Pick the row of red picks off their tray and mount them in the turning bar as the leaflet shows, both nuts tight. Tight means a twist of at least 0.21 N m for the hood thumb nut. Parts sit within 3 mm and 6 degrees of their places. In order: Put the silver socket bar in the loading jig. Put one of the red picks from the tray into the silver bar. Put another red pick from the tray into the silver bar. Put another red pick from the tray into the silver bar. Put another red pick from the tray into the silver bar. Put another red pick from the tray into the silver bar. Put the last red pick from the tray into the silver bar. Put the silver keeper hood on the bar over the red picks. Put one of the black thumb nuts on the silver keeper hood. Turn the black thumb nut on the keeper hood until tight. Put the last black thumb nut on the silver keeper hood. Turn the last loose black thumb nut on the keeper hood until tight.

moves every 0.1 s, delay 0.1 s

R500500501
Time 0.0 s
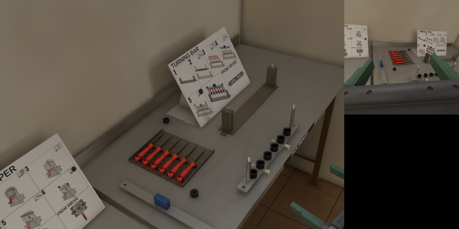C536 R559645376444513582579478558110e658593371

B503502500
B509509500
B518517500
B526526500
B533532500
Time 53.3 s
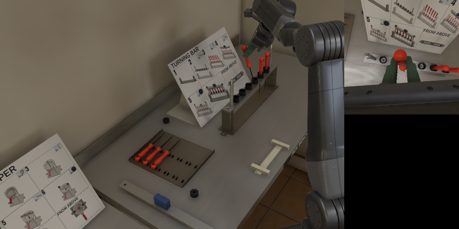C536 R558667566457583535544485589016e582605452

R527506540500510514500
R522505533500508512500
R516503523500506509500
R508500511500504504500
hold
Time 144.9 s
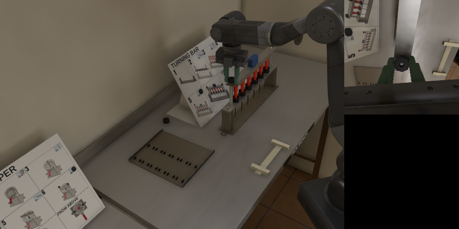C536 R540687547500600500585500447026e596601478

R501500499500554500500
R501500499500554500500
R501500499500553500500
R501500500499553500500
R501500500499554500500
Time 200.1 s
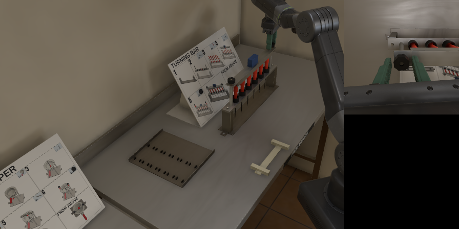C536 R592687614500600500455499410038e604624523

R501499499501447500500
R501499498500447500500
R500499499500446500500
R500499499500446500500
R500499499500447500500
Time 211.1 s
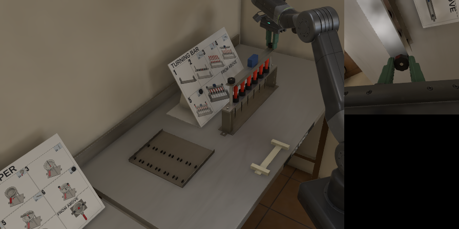C536 R593687614501600499457501591026e604624523

R498500499501554501500
R498500499501554500500
R498500500501542500500
R499500500501520501500
R499500499
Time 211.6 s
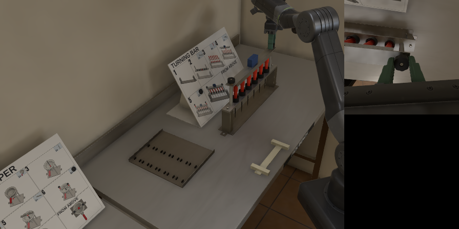C536 R593687614501600499548500588026e604624523

hold
R499500499500502500500
hold
hold
R499500499500501501515
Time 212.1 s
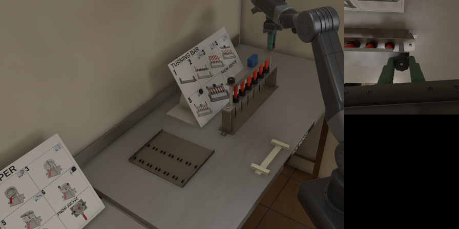C536 R592687614500600500552500585026e604624523

hold
hold
R500500499500501500500
R501492498501501500500
R501479497
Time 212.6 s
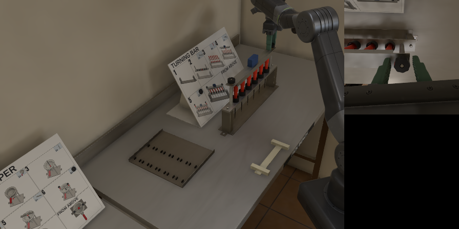C536 R592687614500600500553500585041e604624523

R502472490505500501500
R504476480511500502500
R506478471514500503500
R507479469515500503500
R506482473513500503500
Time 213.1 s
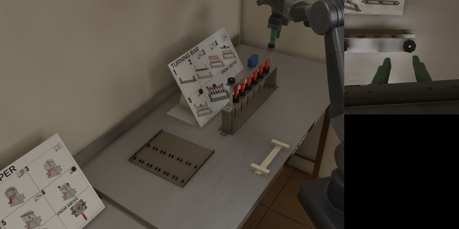C536 R594675605496599517553488584041e608610507

R504486478510500502500
R503491486507500501500
hold
R500499498
R500499499
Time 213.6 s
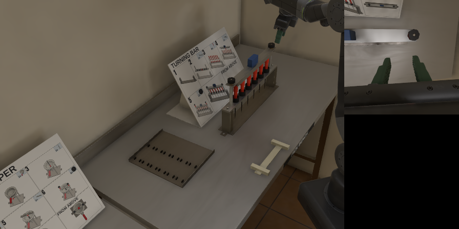C536 R596670597494595530554478581041e614601489

hold
hold
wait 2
R501498499
hold
hold
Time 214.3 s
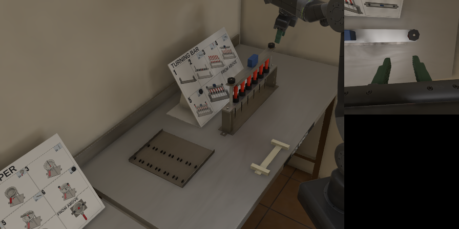C536 R596669597494595530554478581041e614601489

hold
hold
hold
hold
hold
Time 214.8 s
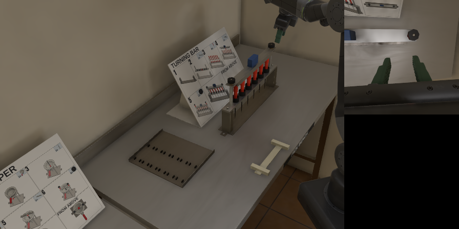C536 R596669597494595530554478581041e614601489

hold
hold
hold
hold
hold
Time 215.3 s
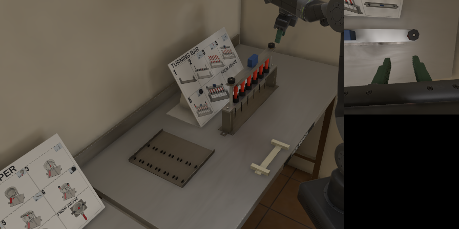C536 R596669597494595530554478581041e614601489

done
